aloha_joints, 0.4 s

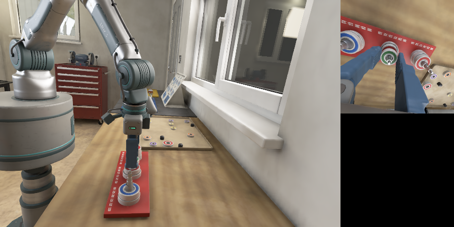R joints 64 46 94 7 44 -46, 299 -508 870, 4 10 -99, 39 91 11, 39. Torso joints 200. Base. Camera 116 -991 1156, 51 81 -27, 86 -51 9
[1.120, 0.798, 1.649, 0.121, 0.769, -0.804, 0.43, 0.200, 0.000, 0.000, 0.000]

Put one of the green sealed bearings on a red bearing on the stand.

[1.120, 0.825, 1.651, 0.126, 0.735, -0.810, 0.33, 0.200, 0.000, 0.000, 0.000]
